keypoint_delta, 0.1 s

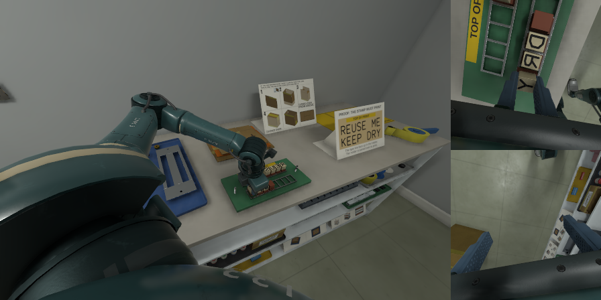R 429 221 -116, 0 100 0, -72 0 70, 110. L 97 448 350, 12 97 19, 41 13 -90, 24. Base. Head 44 38. Camera 1370, 0 61 79, 100 0 0

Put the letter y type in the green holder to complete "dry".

R500500500 L501506500495498512505502488 B500500500 E499500
